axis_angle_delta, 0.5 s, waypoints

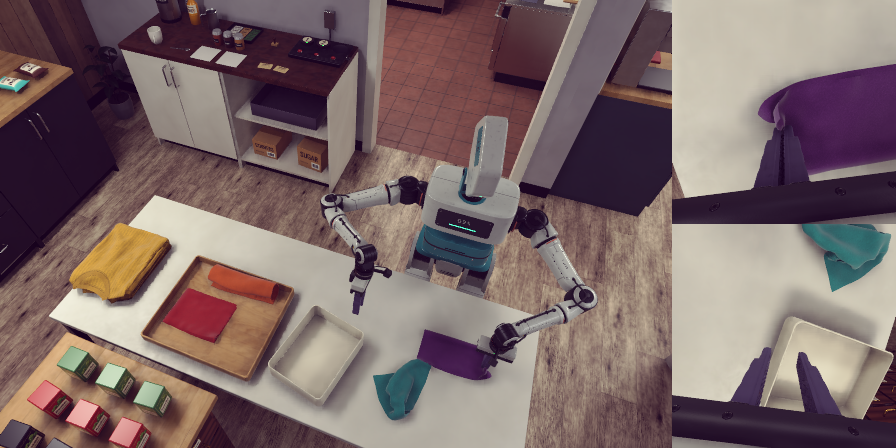R 503 -282 177, 26 0 -97, 97 -1 26, 38. L 477 227 19, 0 -3 -100, 0 -100 3, 3. Base. Camera 1346 -31 1721, -59 -24 -77, -37 93 -1

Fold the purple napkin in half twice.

right position: 0.0 0.0 0.0; rotation: -0.56 0.65 -0.51 0.1
left position: 0.1 -3.2 4.6; rotation: 1.00 0.00 -0.01 6.1; gripper: 0.0
base: 0.0 0.0 0.0
